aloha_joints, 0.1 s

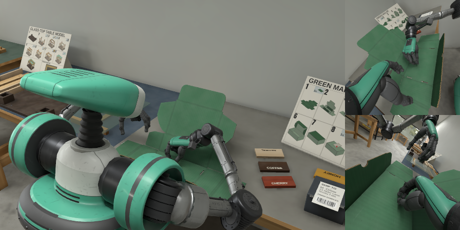R joints 65 30 -52 94 97 -71 -43, 488 20 819, -14 24 -96, -1 97 25, 2, tips 15 39 124, 24 56 126, 6 56 126, -10 40 66, -22 39 60. L joints 46 51 -11 123 84 -90 4, 457 175 929, -12 -16 -98, -70 71 -3, 77, tips 15 -1 125, 24 -92 125, 6 -95 125, -10 -40 66, -21 -39 59. Torso joints 154. Base. Camera -417 -610 1629, 72 50 -48, 56 -83 -2
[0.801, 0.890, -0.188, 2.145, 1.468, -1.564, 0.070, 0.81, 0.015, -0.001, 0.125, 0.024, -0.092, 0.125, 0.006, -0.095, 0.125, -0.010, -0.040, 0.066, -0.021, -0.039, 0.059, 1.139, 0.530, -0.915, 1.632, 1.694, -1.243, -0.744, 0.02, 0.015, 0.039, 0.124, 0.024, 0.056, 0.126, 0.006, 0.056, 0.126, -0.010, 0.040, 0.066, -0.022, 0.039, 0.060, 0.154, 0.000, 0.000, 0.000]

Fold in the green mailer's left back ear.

[0.779, 0.896, -0.159, 2.092, 1.415, -1.526, 0.266, 0.61, 0.015, -0.012, 0.125, 0.024, -0.080, 0.125, 0.006, -0.083, 0.125, -0.010, -0.040, 0.066, -0.021, -0.039, 0.060, 1.127, 0.533, -0.921, 1.631, 1.688, -1.238, -0.748, 0.18, 0.018, 0.024, 0.127, 0.023, 0.056, 0.125, 0.006, 0.057, 0.126, -0.010, 0.040, 0.065, -0.022, 0.039, 0.060, 0.154, 0.000, 0.000, 0.000]
